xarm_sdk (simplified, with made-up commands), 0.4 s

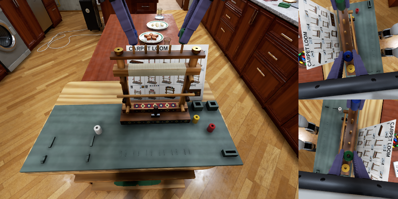R 580 -108 418, -1 31 -95, 100 3 0, 27. L 575 50 417, 1 -30 -95, -100 -3 0, 26. Base. Head 0 49. Camera 148 0 612, 66 0 -75, 0 -100 0
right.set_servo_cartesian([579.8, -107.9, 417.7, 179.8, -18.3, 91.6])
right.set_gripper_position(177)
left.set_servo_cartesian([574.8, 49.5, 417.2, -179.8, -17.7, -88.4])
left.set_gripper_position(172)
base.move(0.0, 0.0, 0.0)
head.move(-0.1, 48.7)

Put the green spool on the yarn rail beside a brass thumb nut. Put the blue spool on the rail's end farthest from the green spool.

right.set_servo_cartesian([580.5, -107.4, 403.3, 179.9, -18.2, 91.6])
right.set_gripper_position(112)
left.set_servo_cartesian([574.0, 50.3, 404.1, -179.9, -17.8, -88.3])
left.set_gripper_position(111)
